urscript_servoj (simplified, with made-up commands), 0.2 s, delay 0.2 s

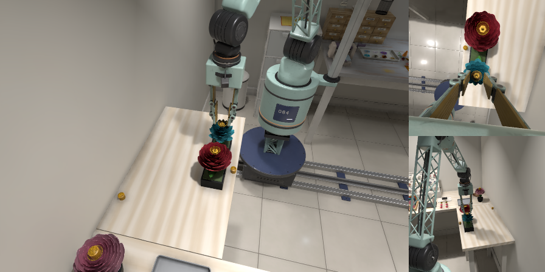R joints 29 22 117 0 41 -29, 580 -304 195, 0 0 -100, -1 -100 0, 43. Torso joints 21. Base. Camera 1278 -208 788, -69 -17 -70, -23 97 0
servoj([0.5052, 0.3798, 2.0388, -0.0007, 0.7208, -0.4987])
rq_move(192)
set_torso([0.021])
set_base([0.000, 0.000, 0.0000])

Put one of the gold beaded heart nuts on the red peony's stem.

servoj([0.4837, 0.3696, 2.0210, -0.0018, 0.7479, -0.3378])
